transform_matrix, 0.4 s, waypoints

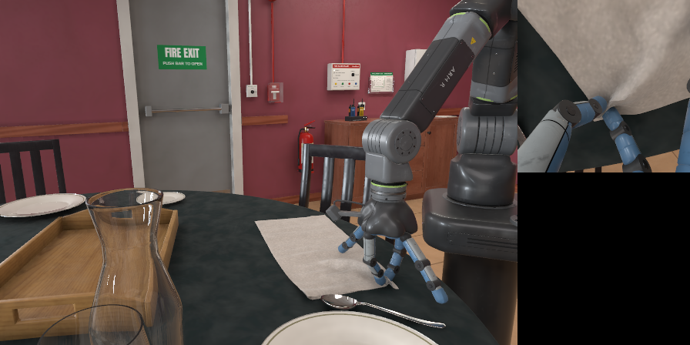R 212 365 17, -1 1 -100, -61 -79 0, 0, tips 0 -7 148, 112 0 131, 0 9 148, -114 0 129. Camera 172 1019 347, 39 -90 -21, -92 -40 -2
matrix: 0.794 -0.607 -0.006 0.212 -0.607 -0.794 0.005 0.365 -0.008 0.000 -1.000 0.017; gripper: 0.000; thumb: 0.000 -0.007 0.148; index: 0.112 0.000 0.131; middle: 0.000 0.009 0.148; ring: -0.114 0.000 0.129

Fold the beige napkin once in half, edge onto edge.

matrix: 0.794 -0.608 -0.006 0.214 -0.608 -0.794 0.002 0.364 -0.006 0.002 -1.000 0.041; thumb: 0.000 0.023 0.126; index: 0.102 0.000 0.139; middle: 0.000 -0.031 0.115; ring: -0.103 0.000 0.139
